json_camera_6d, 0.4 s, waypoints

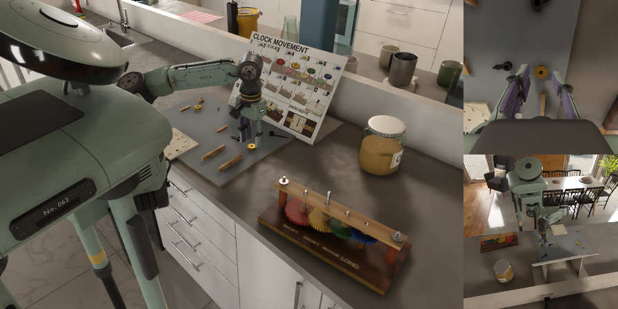R 65 -53 1173, 5 80 60, 70 40 -59, 42. Base. Camera 719, -5 -80 -60
{"arm": {"position": [0.065, -0.053, 1.173], "rotation": [0.708, -0.451, 0.543, 0.704, 0.402, -0.585], "gripper": 0.042}, "base": [0.000, 0.000, 0.000]}

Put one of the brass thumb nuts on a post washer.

{"arm": {"position": [0.066, -0.035, 1.185], "rotation": [0.708, -0.451, 0.543, 0.704, 0.402, -0.585], "gripper": 0.042}, "base": [0.000, 0.000, 0.000]}
